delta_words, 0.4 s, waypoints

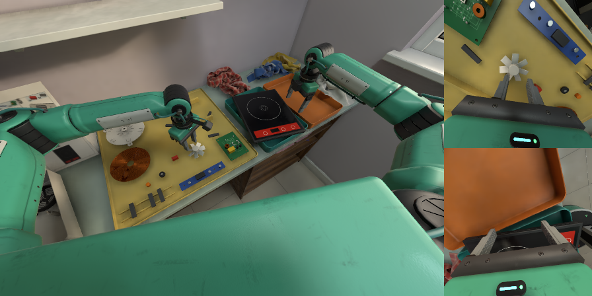R 349 473 573, 0 100 0, 26 0 -96, 100. L -128 487 343, 0 100 0, -53 0 -85, 38. Base. Camera 1357, 0 83 55, 100 0 0

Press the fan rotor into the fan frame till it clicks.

R right 0 L right 16 down 21 away 5 tipaway 0 B500500500
